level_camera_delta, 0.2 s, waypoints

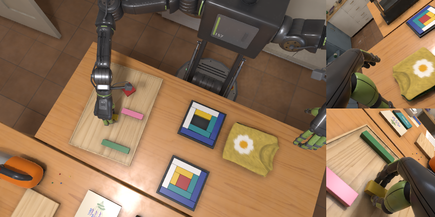R -240 981 229, -1 100 -5, -14 -5 -99, 21, tips 15 28 124, 24 64 125, 6 64 125, -10 40 58, -21 40 53. L 455 723 132, 0 100 0, 41 0 91, 96, tips 15 12 123, 21 -106 124, 4 -106 125, -13 -107 122, -28 -104 102. Base. Camera 1014, -1 96 26, 100 1 0

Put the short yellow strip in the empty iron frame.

R510470500500499500486t501511497i499494498m500493498r500501498l500500499 L501500500 B500500500
